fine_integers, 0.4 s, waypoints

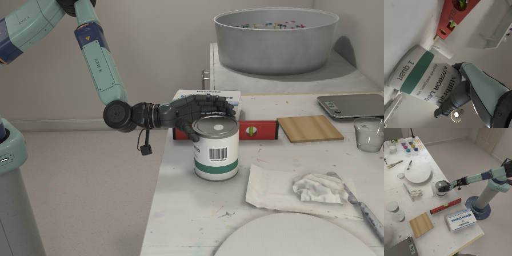R 588 389 880, 100 6 0, -6 100 7, 96, tips 15 -16 121, 22 113 121, 4 110 124, -12 107 121, -28 105 101. Camera 1124 -149 1260, -67 59 -45, 67 74 -4
58843,38894,88000,140,15757,1031,9600,1533,-1616,12070,2165,11282,12095,403,11016,12372,-1210,10735,12055,-2840,10541,10148

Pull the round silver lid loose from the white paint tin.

58947,38723,88029,168,15756,1013,9600,1532,-868,12373,2069,11355,11929,406,9902,12487,-1215,10033,12148,-2803,10065,10419
